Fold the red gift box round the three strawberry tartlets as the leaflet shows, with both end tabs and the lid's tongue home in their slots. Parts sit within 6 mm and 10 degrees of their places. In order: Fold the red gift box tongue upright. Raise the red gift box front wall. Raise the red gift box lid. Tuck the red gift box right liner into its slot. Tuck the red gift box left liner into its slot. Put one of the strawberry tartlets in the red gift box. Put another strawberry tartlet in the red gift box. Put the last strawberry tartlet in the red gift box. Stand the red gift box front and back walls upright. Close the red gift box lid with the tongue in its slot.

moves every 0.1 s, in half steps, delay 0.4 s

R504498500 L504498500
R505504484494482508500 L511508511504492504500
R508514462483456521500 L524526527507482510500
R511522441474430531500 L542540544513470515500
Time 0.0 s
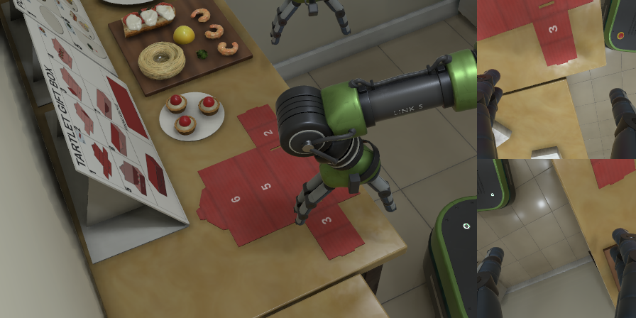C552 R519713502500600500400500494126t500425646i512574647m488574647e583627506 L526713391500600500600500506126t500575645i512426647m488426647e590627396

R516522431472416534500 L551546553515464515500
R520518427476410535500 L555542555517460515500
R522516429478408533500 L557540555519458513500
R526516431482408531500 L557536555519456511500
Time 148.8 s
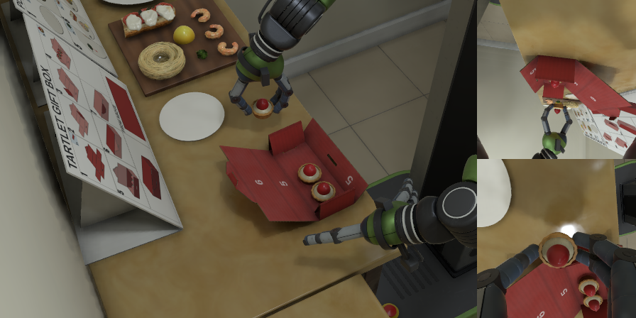C552 R495728462499600501597501524039t500472645i512527646m488528646e562650533 L534727398470570565411504455126t500603627i512398629m488399629e610650434

hold
hold
hold
hold
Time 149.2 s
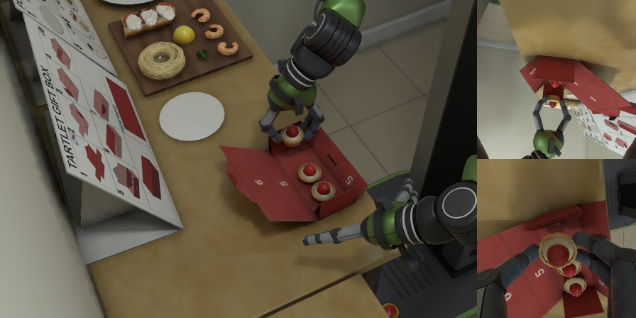C552 R508733448499600501596501527039t500472645i512527646m488528646e553652530 L534727398470570565411504455126t500603627i512398629m488399629e610650434

hold
hold
R500500498
hold
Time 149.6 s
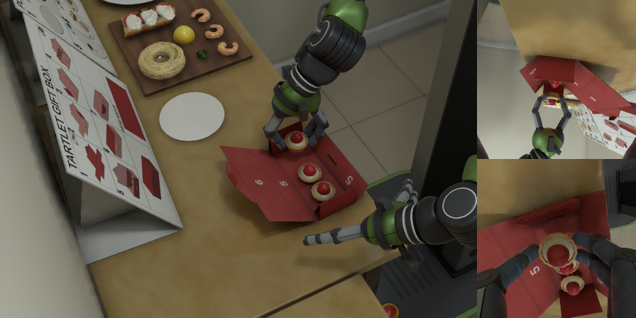C552 R509734446500600500596500527039t500472645i512527646m488528646e552652529 L534727398470570565411504455126t500603627i512398629m488399629e610650434

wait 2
R500526502
R500550502
R500556502
R500544502
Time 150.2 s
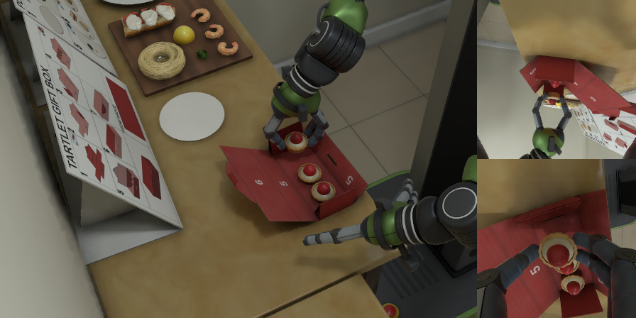C552 R509734446500600500596500527039t500472645i512527646m488528646e552652529 L534727398470570565411504455126t500603627i512398629m488399629e610650434

R502532500498500500500
R502526500
hold
hold
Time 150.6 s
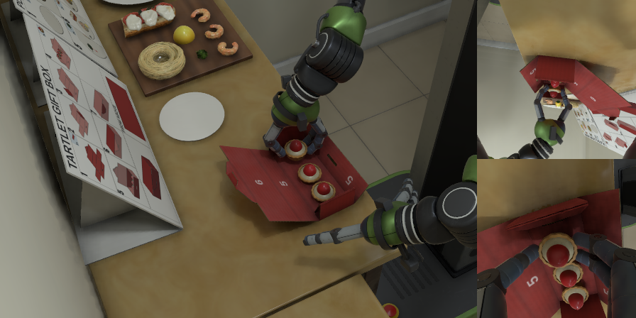C552 R509741446500600501596500527039t500472645i512527646m488528646e552653527 L534727398470570565411504455126t500603627i512398629m488399629e610650434

hold
hold
Rt500504499i500496499m500495499
hold
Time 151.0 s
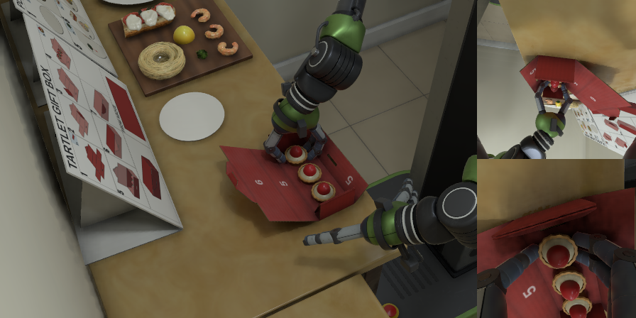C552 R509745446500600500596500527037t500473645i512527646m488528646e551653525 L534727398470570565411504455126t500603627i512398629m488399629e610650434

Rt500502500i500498500m500497500
Rt500501500i500501500m500501500
Rt500498500i500502500m500502500
Rt500497500i500503500m500503500
Rt500496500i500504500m500504500
Rt500494500i500505500m500506500
Rt500494500m500506500
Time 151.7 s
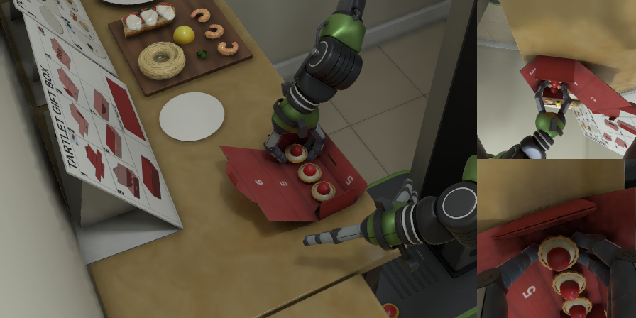C552 R509745446500600500596500527037t500474645i512527646m488528646e551653525 L534727398470570565411504455126t500603627i512398629m488399629e610650434

Rm500505500
Rt500498500m500504500
hold
R500496500m500500501
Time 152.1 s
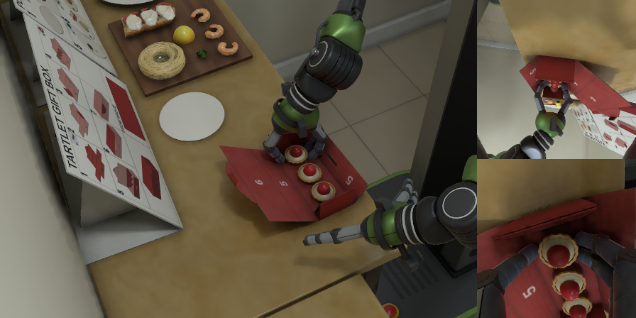C552 R509745446500600500596500527046t500469645i512531646m488532646e551653525 L534727398470570565411504455126t500603627i512398629m488399629e610650434

R500488500m500499500
R500480500m500498500
R502474500m500497500
R500460502500500502500m500498500
R500438506498498506500
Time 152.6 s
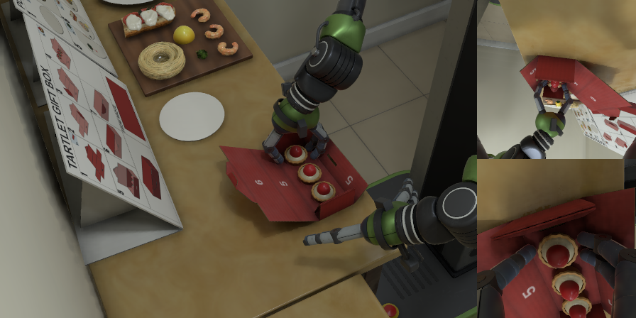C552 R509745446500600500596500527051t500466645i512533646m488536646e551653525 L534727398470570565411504455126t500603627i512398629m488399629e610650434

R493428522493492512500 L498510508502498500500
R485432545487484517500 L489532519508492500500
R474454565483474523500 L480552531510486501500
R469476578480466527500 L476560541512484501500
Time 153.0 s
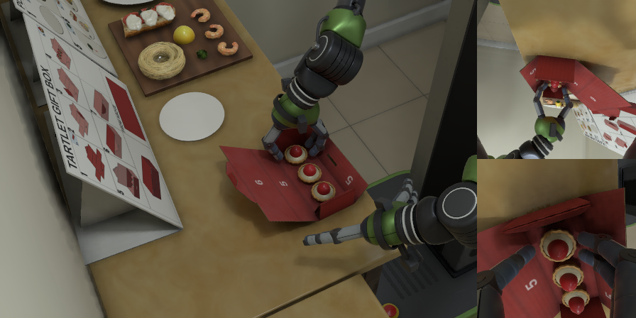C552 R509741446500600500596500527050t500466645i512533646m488533647e552653527 L534727398470570565411504455126t500603627i512398629m488399629e610650434

R474506573480460529500 L475560547510484501500
R485538559482456527500 L475558551510488503500
R498556536487462521500 L477548549506490502500
R505556516491474512500 L478530541
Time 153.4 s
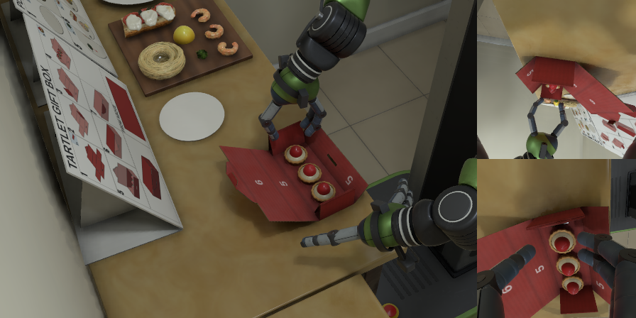C552 R506730451492599493594510534050t500466645i512533646m488533647e556650538 L532731400467567566413505452126t500603627i512398629m488399629e610651433

R504558506 L480516537
R494550496 L480508533
R496532496 L484504527
L493502518
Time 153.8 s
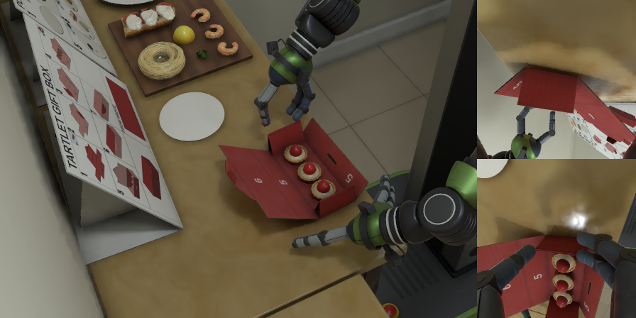C552 R502732461480596480581528552048t500466645i512533646m488529643e568644547 L527741409462563568416508446126t500603627i512398629m488399629e611651428

hold
L502498504
hold
hold
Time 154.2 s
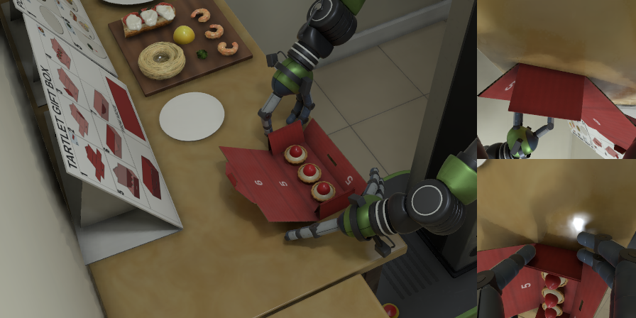C552 R503741462480595477577530556050t500466645i512533646m488533646e568646544 L524743414461563567417508445126t500603627i512398629m488399629e614651426

hold
hold
L500500498
L498500498
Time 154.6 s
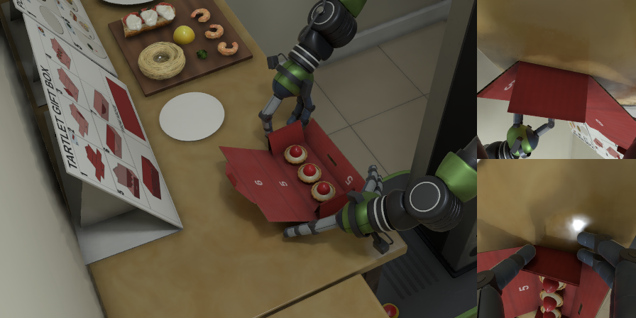C552 R503742462479595477577530556050t500466645i512533646m488533646e568646543 L524743415461563567417508445126t500603627i512398629m488399629e614651426

hold
hold
hold
L500498502500502500500t500495503i500505503m500505503
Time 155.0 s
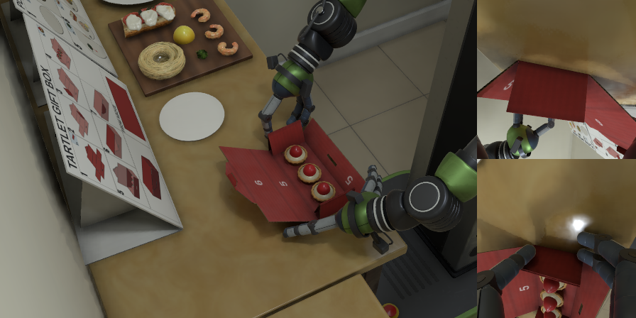C552 R503742462479595477577530556050t500466645i512533646m488533646e568646543 L524743415461563567417508445126t500603627i512398629m488399629e614651426

L500498504t500487509i500513508m500513508
L500498504500504502500i500513509m500513509
L502498504500504502500t500488509i500513508m500512508
L502498502500506502500t500488508i500510507m500510507
L502498502500506500500t500487508i500514508m500514508
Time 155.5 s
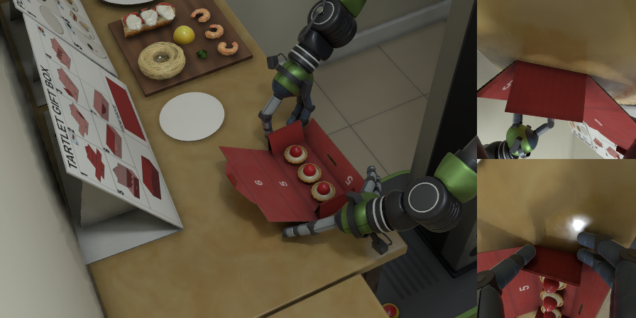C552 R503742462479595477577530556050t500466645i512533646m488533646e568646543 L523743415461563567417508445126t500600629i512401631m488401631e614651426

L502498502500506500500t500498501i500512507m500513507
L502500504500506500500t500503498i500512505m500501500
L502500504500508500500i500510503m500497498
L502500504i500510501
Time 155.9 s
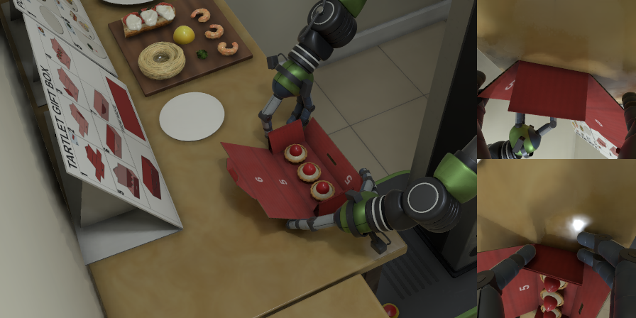C552 R503742462479595477577530556050t500466645i512533646m488533646e568646543 L523743416462563568415507447126t500586639i512415640m488416641e614651425

L502498502500506502500i500513501
L502498504500506502500i500512500
Li500512500
Li500512500
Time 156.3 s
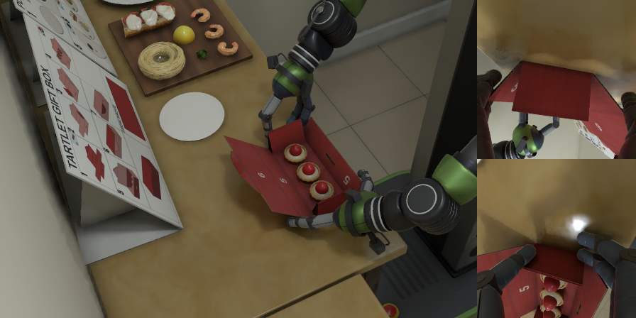C552 R503742462479595477577530556050t500466645i512533646m488533646e568646543 L524743416465563570414507450126t500587638i512429646m488419643e613652425

Li500512500
Rt500500501 Lt500488506i500505501m500508503
Lt500475510i500511501m500517506
Lt500466511i500518500m500525508
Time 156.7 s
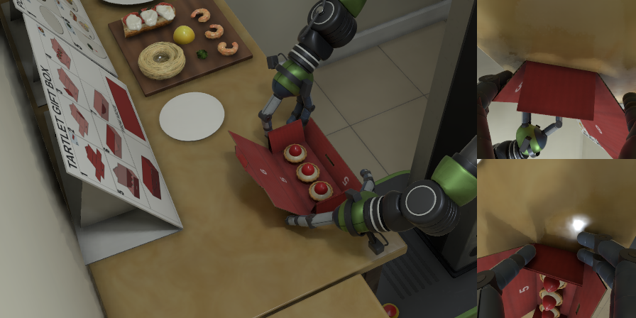C552 R503742462479595477577530556050t500466645i512533646m488533646e568646543 L524742417466562570412506452126t500588638i512443646m488418642e612652425

Lt500475507i500520500m500520506
Rt500499500 Lt500470504i500532493m500528503
Lt500477501i500531493m500524500
Lt500479499i500528493m500520499
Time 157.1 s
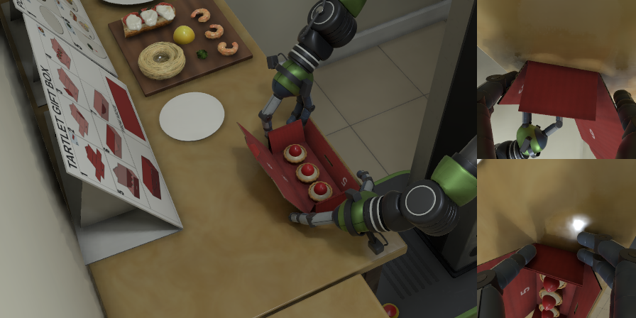C552 R503742462479595477577530556049t500466646i512533646m488533646e568646543 L524742417466562571412506452116t500574644i512452647m488428646e612652425

Lt500478498i500530493m500513498
Lt500474496i500535491m500512497
Lt500473495i500537490m500513496
hold
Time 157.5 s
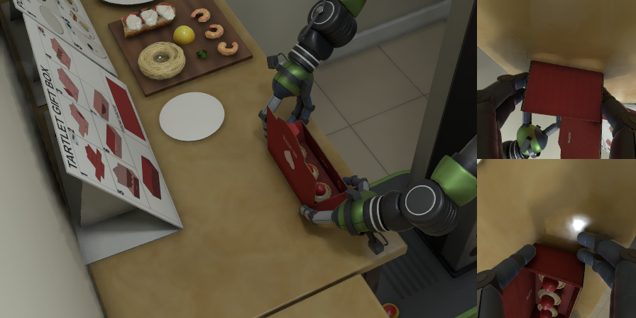C552 R503742462479595477577530556050t500466646i512533646m488533646e568646543 L524742417466562571412506453075t500553649i512463647m488458650e612652425

hold
Lm500510499
hold
R500498500 Lt500473498i500534491m500509499
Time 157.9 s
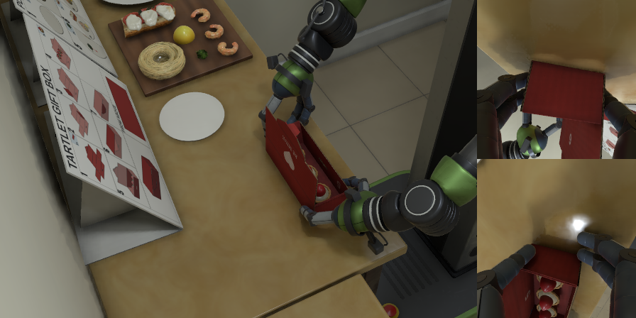C552 R503742462479595477577530556050t500465646i512533646m488533646e568646543 L524742417467562571412506453074t500554646i512464647m488461648e612652425

R490478503502506498500 Lt500474498
R482454507506510494500
R470432506511514489500 Lt500476499i500533492m500508499
R462420502517518479500 Lt500477499i500532492m500507499
R452416493524520471500 Lm500506499
